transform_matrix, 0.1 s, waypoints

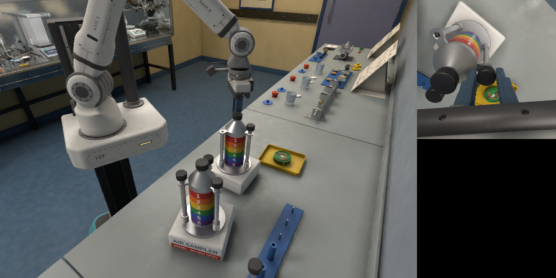R 329 395 241, 0 0 -100, -92 39 0, 26. Base. Camera 895 -47 613, -72 42 -56, 51 86 0
matrix: -0.389 -0.921 -0.003 0.329 -0.921 0.389 0.002 0.395 -0.001 0.003 -1.000 0.241; gripper: 0.026
base: 0.000 0.000 0.000

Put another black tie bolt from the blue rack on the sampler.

matrix: -0.352 -0.936 -0.003 0.329 -0.936 0.352 0.002 0.395 -0.001 0.003 -1.000 0.241; gripper: 0.029
base: 0.001 0.000 0.000
